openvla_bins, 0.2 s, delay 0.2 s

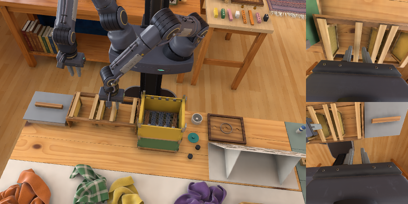R -363 -134 1139, -6 57 82, -99 -11 1, 23. L -195 21 1195, -6 57 82, -99 -11 1, 29. Camera 1122, 6 -57 -82

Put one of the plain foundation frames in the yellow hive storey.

128 128 128 128 128 128 53 127 130 131 128 128 128 68
